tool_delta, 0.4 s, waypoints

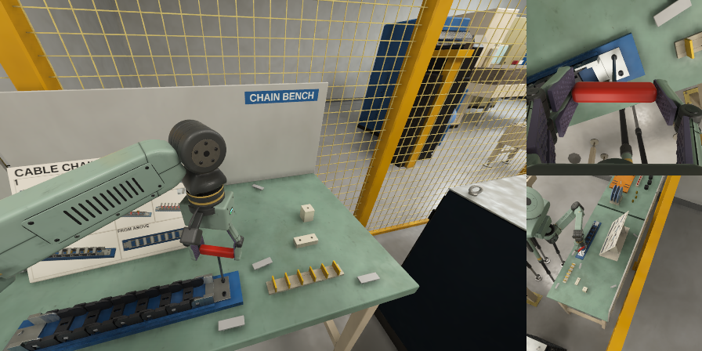R -101 360 275, 0 100 0, 99 0 -15, 79. Base. Head -20 31. Camera 502, 0 52 85, 100 0 0

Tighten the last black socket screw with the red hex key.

R500500500500500543491 B500500500
